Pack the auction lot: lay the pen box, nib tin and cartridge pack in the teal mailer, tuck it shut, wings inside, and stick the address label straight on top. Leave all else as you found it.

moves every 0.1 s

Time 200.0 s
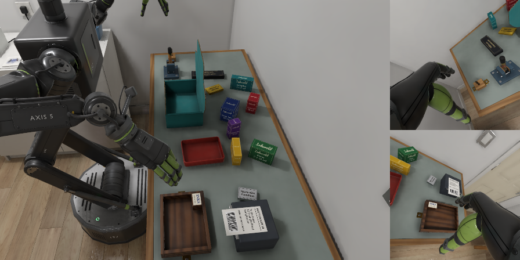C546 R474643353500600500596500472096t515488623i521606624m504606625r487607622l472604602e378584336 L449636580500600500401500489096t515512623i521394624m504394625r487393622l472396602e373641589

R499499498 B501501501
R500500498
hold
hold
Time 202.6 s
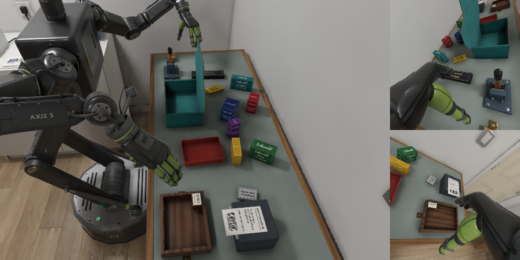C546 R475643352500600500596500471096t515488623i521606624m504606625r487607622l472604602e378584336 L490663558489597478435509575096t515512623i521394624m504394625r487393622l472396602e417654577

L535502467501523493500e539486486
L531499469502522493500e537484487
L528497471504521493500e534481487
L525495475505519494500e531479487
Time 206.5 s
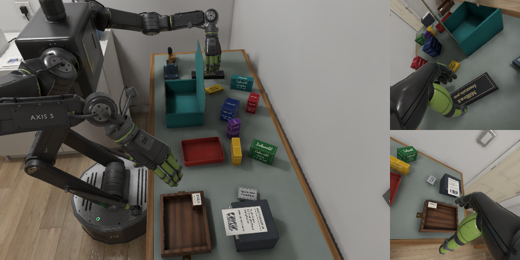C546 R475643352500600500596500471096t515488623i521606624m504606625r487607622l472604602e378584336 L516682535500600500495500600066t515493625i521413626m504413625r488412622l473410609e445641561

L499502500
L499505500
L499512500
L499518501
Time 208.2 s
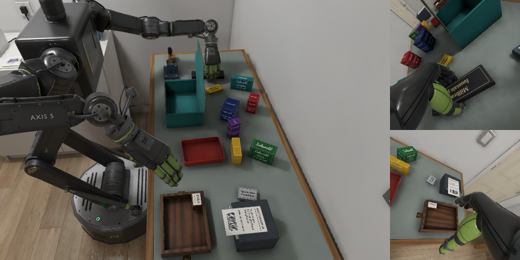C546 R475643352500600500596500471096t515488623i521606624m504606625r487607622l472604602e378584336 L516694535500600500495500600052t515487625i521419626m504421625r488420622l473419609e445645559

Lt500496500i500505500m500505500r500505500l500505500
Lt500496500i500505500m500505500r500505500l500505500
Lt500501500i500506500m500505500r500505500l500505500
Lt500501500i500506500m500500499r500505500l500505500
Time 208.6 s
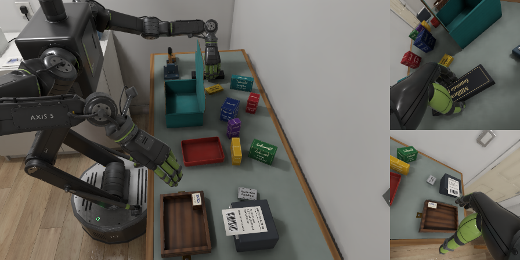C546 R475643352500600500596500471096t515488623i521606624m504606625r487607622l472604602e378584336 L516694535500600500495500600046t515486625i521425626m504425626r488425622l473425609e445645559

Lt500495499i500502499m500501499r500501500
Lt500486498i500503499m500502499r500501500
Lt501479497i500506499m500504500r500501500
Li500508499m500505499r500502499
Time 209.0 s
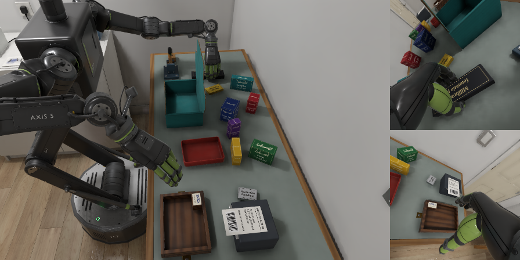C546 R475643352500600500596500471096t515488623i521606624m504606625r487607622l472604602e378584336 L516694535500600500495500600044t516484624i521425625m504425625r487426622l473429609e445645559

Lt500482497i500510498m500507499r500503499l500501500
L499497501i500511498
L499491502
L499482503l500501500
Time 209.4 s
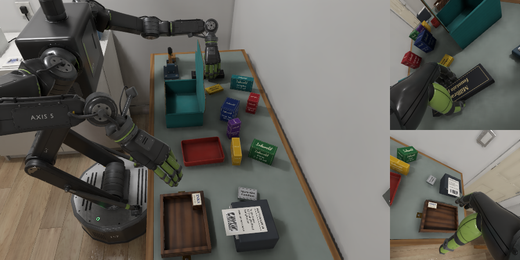C546 R475643352500600500596500471096t515488623i521606624m504606625r487607622l472604602e378584336 L516692536500600500495500600043t516483624i521426625m504426625r487426622l472429609e445645559

L499469503
L498459505500499500500
L496456506500497500500
L494457506500496500500
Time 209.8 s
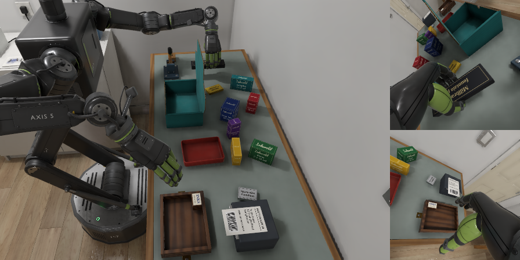C546 R475643352500600500596500471096t515488623i521606624m504606625r487607622l472604602e378584336 L516677537500600500493500600043t516483624i521426625m504426625r487426622l472430609e445640563

L492459506500493500500
L489463505500490500500e489491517
L485465505499487500500
L483468504499486500500
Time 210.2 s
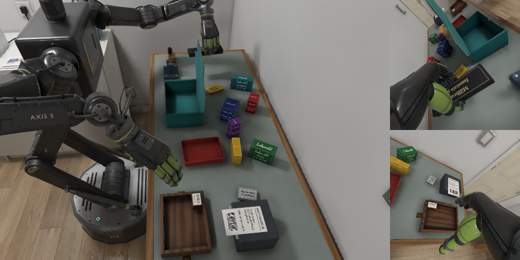C546 R475643352500600500596500471096t515488623i521606624m504606625r487607622l472604602e378584336 L511660539500600500479500598043t516483624i521426625m504426625r487426622l472430609e440637570

L481472502500484500500
L480475500500483500500
L480480498500483501500
L480485495499483501500t499482497
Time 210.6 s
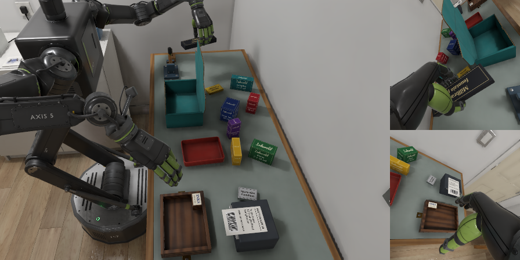C546 R475643352500600500596500471096t515488623i521606624m504606625r487607622l472604602e378584336 L503650539500600501455500589043t516483624i521426625m504426625r487426622l472430609e432636577

L479491492499482500500
L479495490500483500500
L479496489500483500500
L479497488499483500500
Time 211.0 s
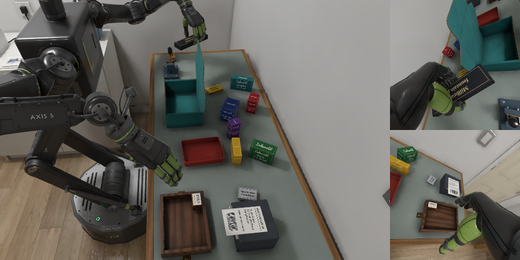C546 R475643352500600500596500471096t515488623i521606624m504606625r487607622l472604602e378584336 L494647535501600500433500574043t515484624i521426625m504426625r487426622l472430609e423637583

L478498487499483500500
L479499487499483501500
L480498487500483501500
L480498487500482500500
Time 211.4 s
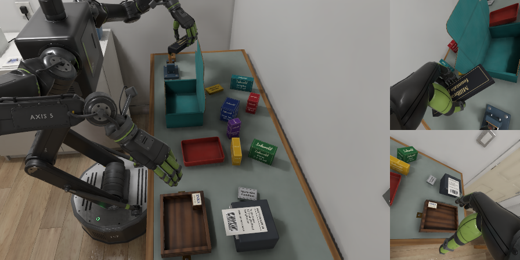C546 R474643352500600500596500471096t515488623i521606624m504606625r487607622l472604602e378584336 L485647529500600500416500554043t515484624i521426625m504426625r487426622l472430609e417637586

L481499487500482500500
L482499487500483501500
L484499485500484501500
L487500482500485500500
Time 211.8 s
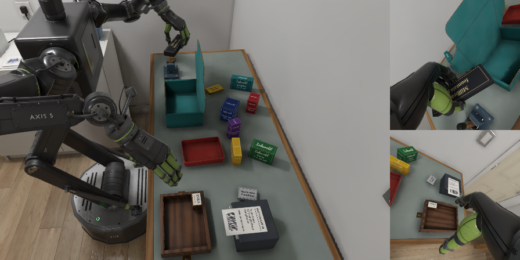C546 R474643352500600500596500471096t515488623i521606624m504606625r487607622l472604602e378584336 L477646523500600500405500531043t515484624i521426625m504426625r487426622l472430609e418637585

L492502477500486500500
L495504472499487500500e532503481
L499506466500488500500e536497478
L501508462500490501500e539490475
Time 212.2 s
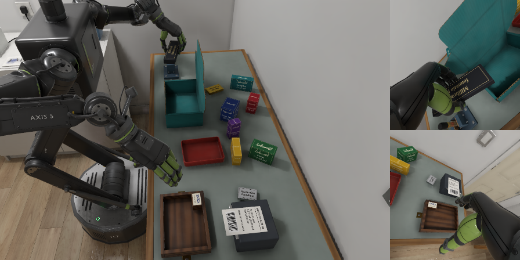C546 R474643352500600500596500471096t515488623i521606624m504606625r487607622l472604602e378584336 L475649511500600500401500511043t515484624i521426625m504426625r487426622l472430609e431638578

L504508458500491500500e541484472
L506510457500491500500t499482497m500507498r501502500e540481469
L508510459500492500500e536478468
L510513460499493500500e531477468
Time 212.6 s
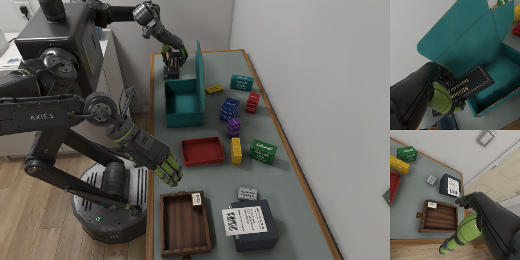C546 R475643352500600500596500471096t515488623i521606624m504606625r487607622l472604602e378584336 L478653492500600501400500498043t515484624i521426625m504426625r488426622l472430609e448630564

L511518462499494500500e526478469
L511520467500496500500e521479471
L510521474500497500500e515489475
L508519481
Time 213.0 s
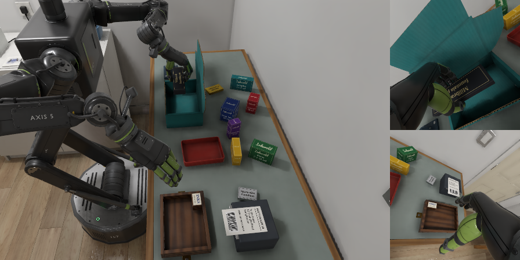C546 R475644352500600500596500471096t515488623i521606624m504606625r487607622l472604602e378584336 L483662477499600501400500490043t515484624i521426625m504426625r488426622l472430609e457622551

L506513487
L503507493
L501502497
hold
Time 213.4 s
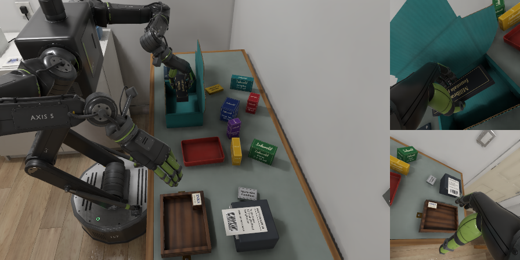C546 R475643352500600500596500471096t515488623i521606624m504606625r487607622l472604602e378584336 L486666473500600501400500490043t515484624i521426625m504426625r488426622l472430609e459624548

hold
L499504501
L499510501500499499500
L500519502e499508500
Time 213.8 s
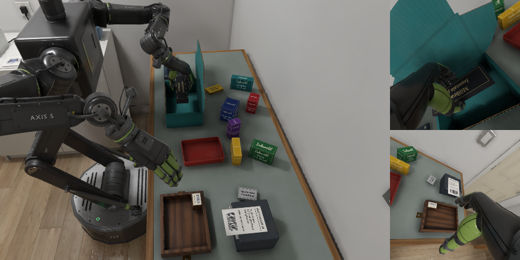C546 R475643352500600500596500471096t515488623i521606624m504606625r487607622l472604602e378584336 L486669473500600500401500490043t515484624i521426625m504426625r488426622l472430609e459626547

L500528502
L501533501
L501533500
L501529500
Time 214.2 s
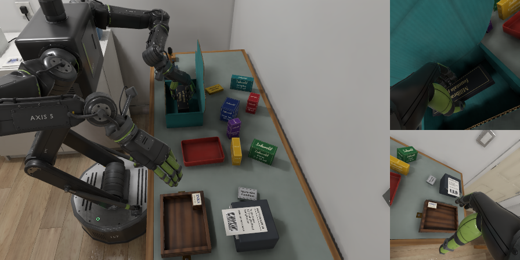C546 R475643352500600500596500471096t515488623i521606624m504606625r487607622l472604602e378584336 L486683473500600501401500489043t515484624i521426625m504426625r488426622l472430609e457632547

L501524501t501482497i499509499r500503499e497510500
L500518501
L499513501
L499507500
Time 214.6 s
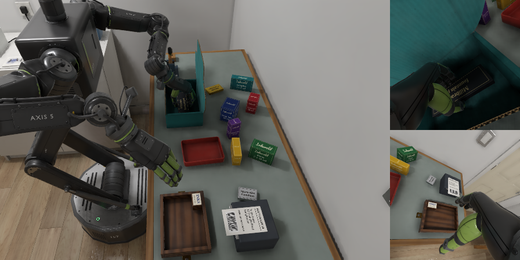C546 R475643352500600500596500471096t515488623i521606624m504606625r487607622l472604602e378584336 L487691473500600501401500489043t515484625i520426626m504426625r488426621l472430609e456636547

L500504501
hold
L499500501
hold
hold
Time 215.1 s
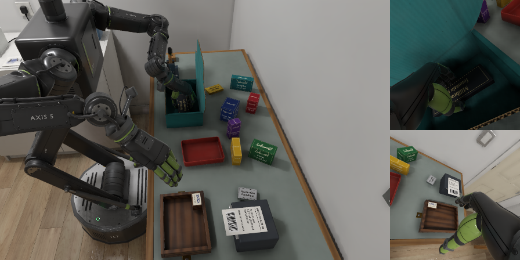C546 R475643352500600500596500471096t515488623i521606624m504606625r487607622l472604602e378584336 L487693473501600500401501489043t516484625i520426626m504426625r488426622l472430609e455637547

Lt500491499i500505499m501504499r500501500
Lt499500500i500501500m500501500r500500501
Lt500502500i500498500m500498500r500498500l500498500
Lt500504500i500495500m500495500r500496500l500495500
Lt500508500i500488500m500489500r500490499l500484500
Lr500491500l501487500
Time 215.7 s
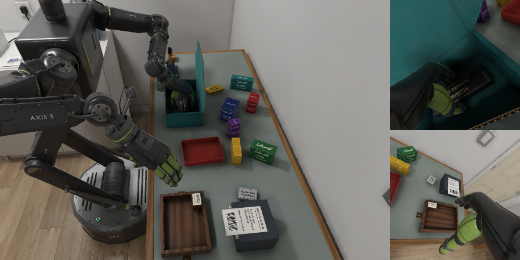C546 R475643352500600500596500471096t515488623i521606624m504606625r487607622l472604602e378584336 L487693473500600500401501489057t515490625i521418626m504419625r488419622l472419610e455637547

Lt500503500i500495500m500494500
Lt500499500m500499500l500496500
Lr500499500
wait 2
R501499501 L498492502
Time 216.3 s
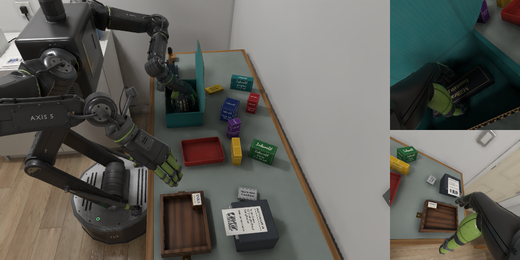C546 R475643352500600500596500471096t515488623i521606624m504606625r487607622l472604602e378584336 L487693473500600501401500489061t515491625i520415626m504416625r488415622l472413609e456637547

R503500502t500501500i500499500r500499500 L498484503r500499500
R508501504m500499500 L497471504
R512502504500499500500r500498500l500499501 L496461505t500501500i501499500m500499500e504478506
R517503505t500501500m500498500 L495457508500501500500
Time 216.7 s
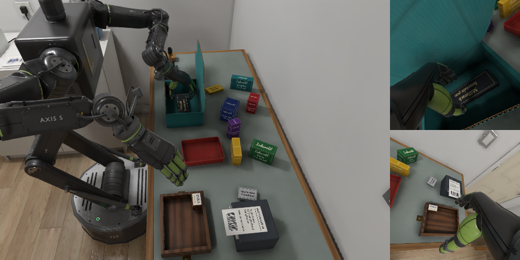C546 R479644353500600501596500472096t515489623i521604624m504605625r488605622l472604603e383586335 L486679475501600500401501489061t515491625i521415626m504415625r488415622l472413610e456631549

R520505507500498500500t500502501i500498501m500497500r500498500l500498501 L495458511m500498500r500499500l500499500
R522506508 L493462517500502501500m500499500
R523506507499499499500t500502501i500497501m500497500r500498500l500498501 L490465522500503500500t500502500i500499500m500498500r500498500l500498500
R522505508499498499500 L488470528500504500500e487480528
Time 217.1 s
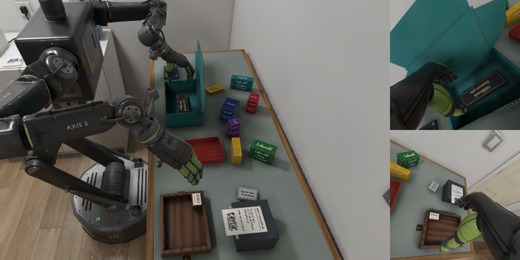C546 R490648356500600500597500474096t515491624i521602625m504602625r488603622l472602604e394592331 L482663482501600500400501493064t515492625i521414626m504414625r488413622l472411609e455623556

R522505508t500502500i500498500m500499500r500498500 L488473533500505500500t500502500i500498500m500498500r500498500l500499499
R523505508500498500500t500507502i500498501m500499501l500499501 L488476538500505501500
R523505508t500503500i500498500m500497500r500497500l500501500 L488479541500506501500t500502500i500498500m500498500r500498500l500497499
R524506507500499500500t500507502i500496501r500498500l500498501 L490482541500507500500
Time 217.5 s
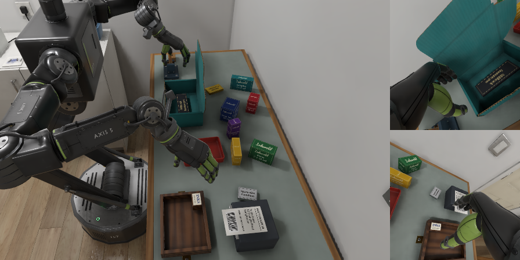C546 R500651359499600501597501476088t515496625i521599626m504600626r488600622l472601604e406604329 L477653499500600500400500502067t515494625i521412626m504412625r488411622l473412610e443616573

R523506507499498499500t500500499i500498499m500497499r500497500 L493484539500508500500t500502500i500498500m500498500r500498500l499495498
R523505507t500508501i500497501m500498500l500498501 L497486536500510500500
R522505508500498500500t500499499i500499499m500498500r500498500l500499500 L501488533500512500500t500502500i500498500m500498500r500498500l500496499
R523506508t500506501i500496501m500496501 L507491529500514500500
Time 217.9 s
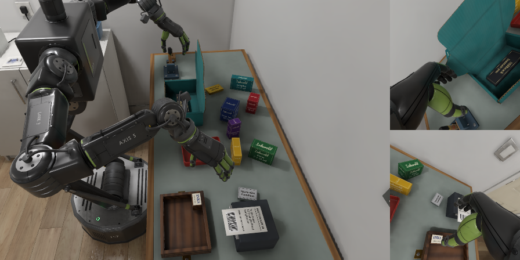C546 R510654362499600501598501479081t515500625i521596626m504597625r488598622l473596607e418617331 L477648514501600500402500518071t515496625i522410626m504410625r488409622l473409609e424614587

R524507508500499499500t500497499i500499499m500498500r500498500 L512492526500515500500t500503500i500498500m500498500r500498500
R523508507499499499500t500505500i500499500m500497500 L514495525500516500500l500498499
R522509505499499500500t500497499i500500499m500500499r500498500l499502499 L515497525500517500500i499498500m500498500r500498500l500498499
R521509504500499500500t500505500i500498500m500498500 L515497525500517500500
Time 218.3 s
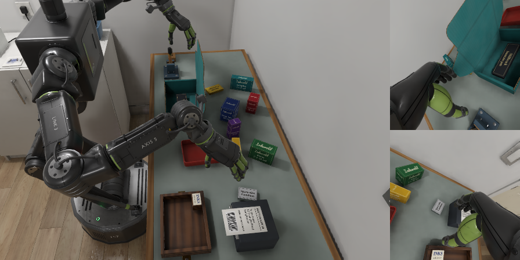C546 R521658365499600500598501481078t515502625i521594626m504594625r488596622l473593608e429626336 L484646525500600500409500542076t515498625i521408626m504408625r488407622l473406607e414613592

R521510504500499499500t500496499i500502500m499500500r500499500 L516497524500517500500t500502500i500498500m500498500r500498500
R521511503t500498499i500501500m500500501r500499500 L516498522499517500500
R520512503 L517499519499517501500t500503500i500497500m500498500r500498500l500499500
R519513501500499500500i500499500 L521502515498517502500e514500495
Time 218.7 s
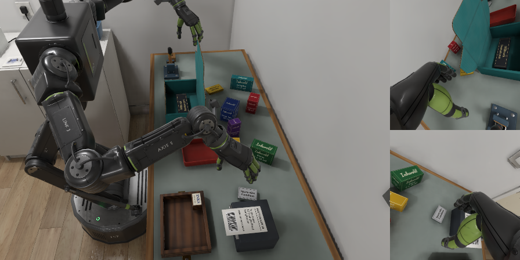C546 R531664366500600500598501482080t515500624i521595626m504594626r488595622l473592608e436631341 L492646534498600498423500564081t515501625i521405626m504406625r488405622l472404607e413614592

R519513500t500501500i500501500m500501500r500499500l499503499 L524505510497517502500t500502500i500497500m500497500r500497500l500498499
R518514500t500501500i500499500m500499499 L525507504496516503500
R516515500t499500500 L526509499495515505500t500502500i500498500m500497500r500497500l500497499
R515512500t500499500 L529511495494514506500
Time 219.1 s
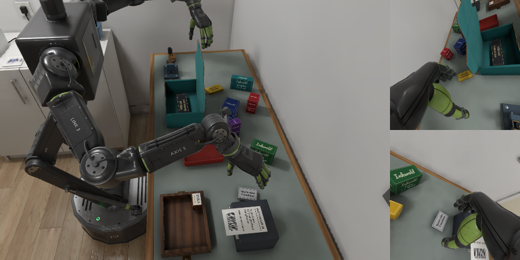C546 R539670366499600501598501482078t515500624i521594626m504593625r488594622l472595607e442635347 L504649535490599492440501580086t515503625i521403626m504403625r487402622l473404606e425616586

R513509500 L531512493494514506500t500502500i500498500m500498500r500498500l499496498
R511508500 L528511493494513506500
R508507500t500501500 L523510494495510505500t500502500l500499499
R504504500 L516506495497507503500t500501500m500499500r500499500l500499500
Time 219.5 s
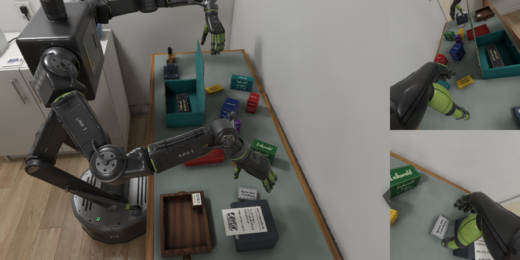C546 R544674366499600500598501482079t515500624i521594626m504593625r488594622l472595607e446637350 L515655531480597486455504589090t515506625i521401626m504401625r487401622l472401605e442619573

R501500500 L508502497499504502500l500500501
R499499501 L503500499500502501500
Ll501500500
R499499501 Ll500499499
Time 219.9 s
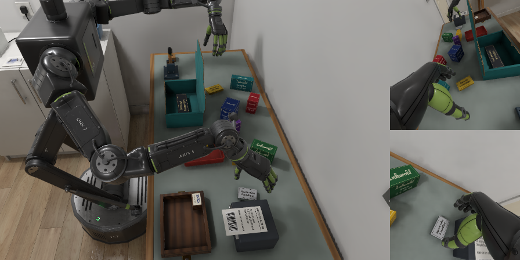C546 R544675366500600500598500482078t515500624i521594626m504593625r488594622l472595607e446637351 L517655530478596486458503591090t515506625i521401626m504401625r487400622l473402606e447619568

hold
hold
Ll500501501
R498497501
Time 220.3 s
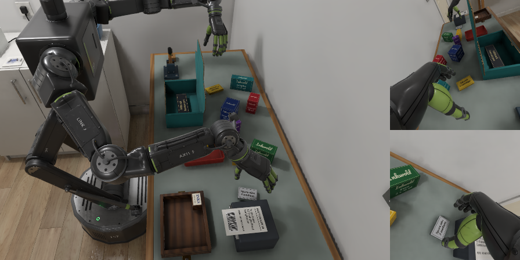C546 R544675366500600500598500482078t515500624i521594626m504593625r488594622l472595607e446637351 L517655530478597486458503591090t515506625i521401626m504401625r487400622l472401605e447619568

Ll500501501
Ll500499499
hold
hold
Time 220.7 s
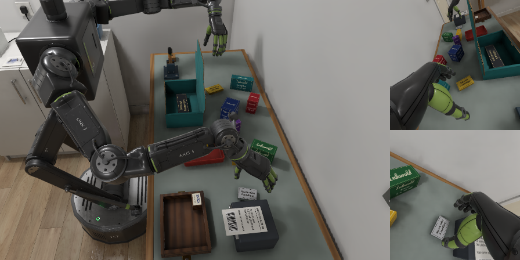C546 R544674366500600500598500482078t515500624i521594626m504593625r488594622l472595607e446637351 L517655530478597486458503591090t515506625i521401626m504401625r487400622l473403606e447619569

R499503500r500499500
R499510500500500499500t500502500i500501500m500499500l500499500
R499520501t500501500i500499500
R499527501499500499500i500501500r500499500l500499500
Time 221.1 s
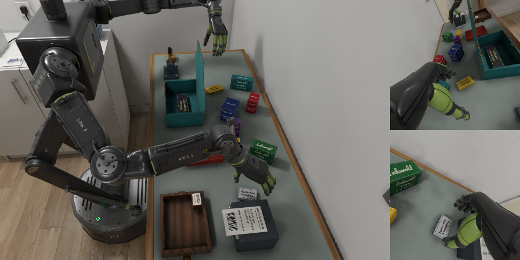C546 R544681366500600500598500482077t515502624i521594626m504593625r488594622l472594607e446639351 L517655530478597486458503591090t515506625i521401626m504401625r487400622l473404606e447619569

R498530501499500498500i500498500l501498501
R498528501
R498522501
R499514501l500501500
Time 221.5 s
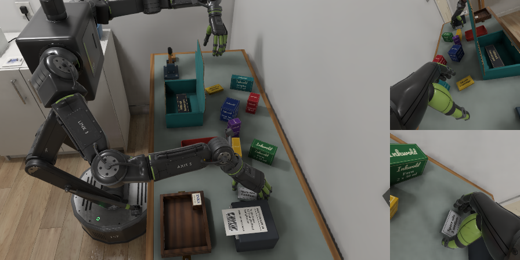C546 R544692366502600500598498482076t515502624i521592626m504592625r488593621l473592608e444644352 L517655530478597486458503591090t515506625i521401626m504401625r487400622l473404606e447619569

R499508501
R499504501
hold
hold
Rt500506500i500496500m500495500r500495500l500495501
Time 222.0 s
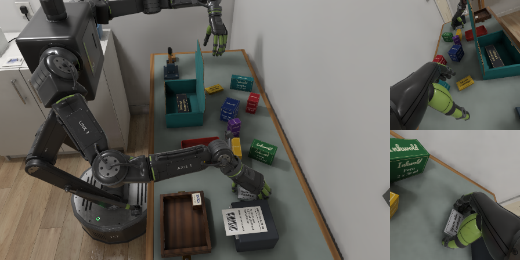C546 R544694366502600500598498482076t515501624i521592626m504592625r488593621l473593608e444645353 L517655531478597486458503591090t515506625i521401626m504401625r487400622l473404606e447619569

hold
Rm500495500r500495500l500495501
R499499500t500505500i500496500m500495500r500495500l499499499
Rt500505500i500496500m500495500r500495500l499501499
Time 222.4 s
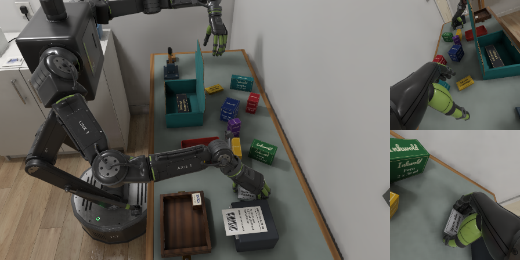C546 R544694366502600500598498482066t515506624i521588626m504586625r488587621l474583611e444645353 L517655531478597486458503591090t515506625i521401626m504401625r487400622l473404606e447619569

Rt500505500i500496500m500495500r500495500l499503498
Rt500505500i500496500m500495500r500495500
Rt500501500i500496500m500501500r500495500l499504498
Ri500496500m500501500r499500500l499508498
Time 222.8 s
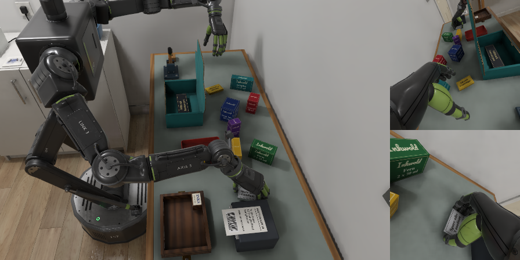C546 R544694366502600500598498482060t515508624i521583626m504583625r488582622l474582611e444645353 L517655531478597486458503591090t515506625i521401626m504401625r487400622l473404606e447619568

Rt500502500i500500499m500499500r499500500
Rt500508500i500498500m500497500r500499500
Rt500513500i500496500m500496500
Rt500516499i500494500
R499498500m500496499r500498500
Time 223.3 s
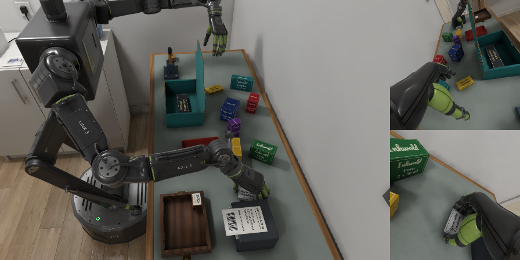C546 R544694366502600500598498482058t515510624i521583626m504583625r487582622l472590609e444645353 L517655530478597486458503591090t515506625i521401626m504401625r487400622l473404606e447619568

R499493501i500493499m500495499
R500485502
R499472502
R497463503i500493500e503486493
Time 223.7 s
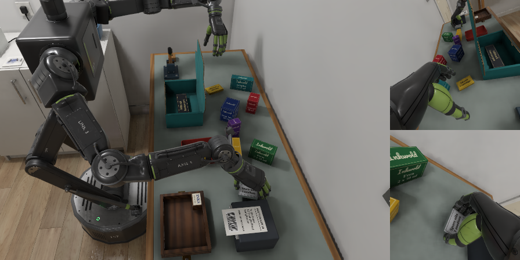C546 R544688367502600500598498482058t515510624i521582625m504582625r487582622l472590609e444643352 L517655530478597486458503591090t515506625i521401626m504401625r487400622l473404606e447619569

R495458505
R492459507500499500500
R487464510
R481472513500498500500
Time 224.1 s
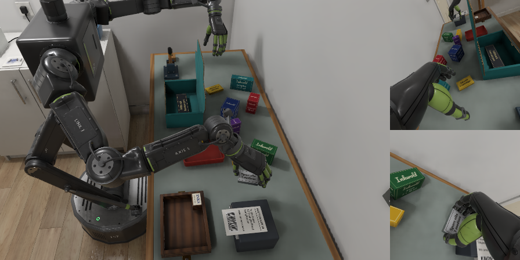C546 R541672370502600500599498483058t515510624i521582625m504582625r487582622l472590609e444637348 L517655531478597486458503591090t515506625i521401626m504401625r487400622l473404606e447620569

R474478516500497500500
R469482520500497500500
R466486522500497499500
R464489524500496499500
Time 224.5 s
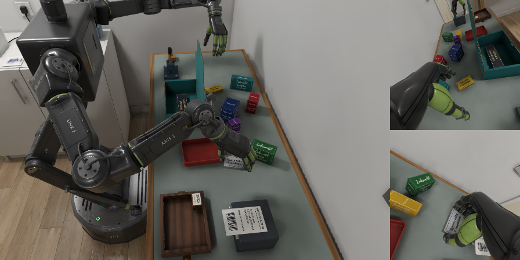C546 R528664378504600499599496487058t515510624i521582625m504582625r487582622l472590609e437634343 L517655530478597486458503591090t515506625i521401626m504401625r487400622l473404606e447620568

R462491525500496500500
R462492525501496500500
R463493526501496500500
R465493527500496500500
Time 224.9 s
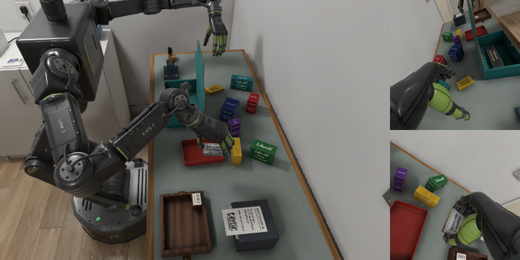C546 R512660388505600500600495493058t515510624i521582625m504582625r487582622l472590609e431631338 L517655530478597486458503591090t515506625i521401626m504401625r487400622l473404606e447620568

R467495530500496500500
R471496532500496499500e504501502
R473497535500496499500
R475497537500496500500
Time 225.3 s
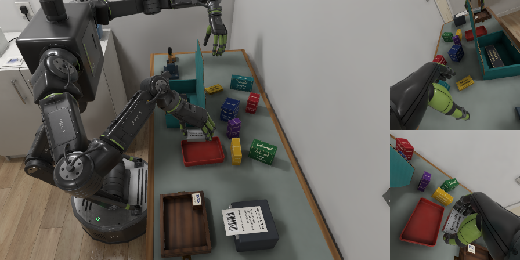C546 R499659402507600500600493499058t515510624i521582625m504582625r487582622l472590609e432631339 L517655530478597486458503591090t515506625i521401626m504401625r487400622l473404606e447619568

R477498538501495500500
R478498540501495499500
R479499541500496499500
R481500541500496500500
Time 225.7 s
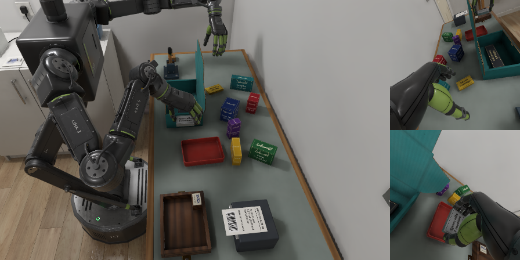C546 R490658420508600501600492506058t515510624i521582625m504582625r487582622l472590609e442639348 L517655531478597486458503591090t515506625i521401626m504401625r487400622l473404606e447620568

R484500541500497500500
R488501541500498501500e532507537
R492503542500498501500e533493535
R496504542500498501500e533485534
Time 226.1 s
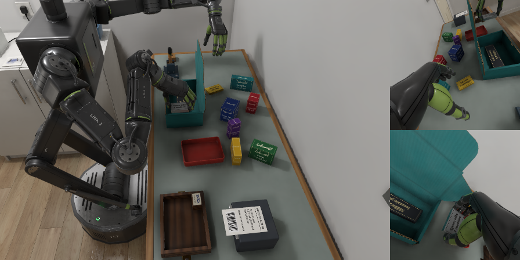C546 R485659438507600501599492509058t515510624i521582625m504582625r487582622l472590609e457642364 L517655531478597486458503591090t515506625i521401626m504401625r487400622l473404606e447619568

R498507542e530485535
R500509539500500501500e524487534
R501514534500500502500
R501519528
